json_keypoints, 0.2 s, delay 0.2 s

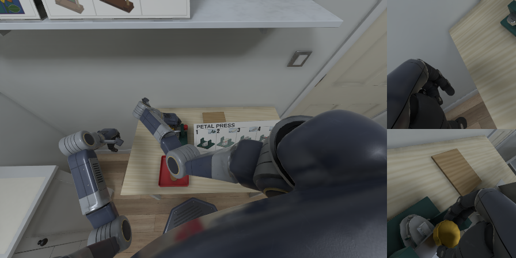R 560 -127 123, 0 0 -100, -3 -100 0, 34, tips 15 22 124, 24 71 125, 6 71 125, -10 43 56, -22 42 51. L 530 160 193, -1 10 -99, -92 40 5, 23, tips 15 -21 124, 15 -73 125, 6 -44 74, -10 -40 66, -21 -39 60. Base. Head -27 57. Camera 97 -31 788, 49 -25 -84, -46 -89 0
{"right": {"points": [560.1, -126.7, 242.8, 561.0, -99.7, 122.8, 559.3, -153.4, 122.7], "thumb": [14.9, 22.4, 124.2], "index": [24.2, 71.2, 125.3], "middle": [5.9, 71.0, 124.9], "ring": [-9.8, 42.9, 55.8], "little": [-22.0, 42.2, 50.7]}, "left": {"points": [531.4, 147.7, 311.9, 510.3, 168.1, 193.6, 549.3, 151.2, 191.4], "thumb": [15.5, -20.8, 124.0], "index": [15.2, -73.2, 125.3], "middle": [6.1, -43.6, 74.0], "ring": [-9.7, -39.9, 65.8], "little": [-21.1, -39.0, 59.5]}, "base": [0.0, 0.0, 0.000], "head": [-0.472, 0.989]}

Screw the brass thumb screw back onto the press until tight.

{"right": {"points": [561.2, -127.0, 242.4, 545.4, -99.4, 122.5, 576.4, -154.1, 122.3], "thumb": [15.0, 17.2, 124.4], "index": [24.3, 76.4, 125.4], "middle": [6.2, 76.4, 125.0], "ring": [-9.9, 43.2, 55.8], "little": [-21.7, 42.2, 50.6]}, "left": {"points": [531.2, 147.4, 312.1, 510.3, 167.9, 193.8, 549.0, 151.1, 191.6], "thumb": [15.6, -20.7, 124.0], "index": [15.1, -72.2, 125.3], "middle": [6.0, -43.9, 73.7], "ring": [-9.8, -39.8, 65.6], "little": [-20.8, -39.0, 59.6]}}
